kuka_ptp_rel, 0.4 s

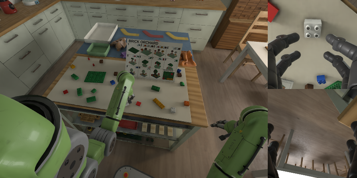R joints 15 -16 53 89 108 154 53, 457 -328 998, 14 -15 -98, 73 69 0, 126, tips 18 -74 147, 18 74 147, -18 74 147, -18 -74 147. L joints 5 -7 43 75 37 -127 -10, 522 270 919, 15 14 -98, -68 73 0, 43, tips 18 30 146, 18 -30 146, -18 -30 146, -18 30 146. Torso joints 785. Base. Head 23 51. Camera 103 29 1626, 58 24 -78, 38 -92 0

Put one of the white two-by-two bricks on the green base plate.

R: PTP_REL {A1 0.03, A2 -0.06, A3 0.01, A4 0.07, A5 0.02, A6 0.00, A7 -0.02}
L: PTP_REL {A1 0.04, A2 0.72, A3 -3.02, A4 -1.03, A5 -3.03, A6 5.05, A7 -2.15}
L: GRIP(43.7)
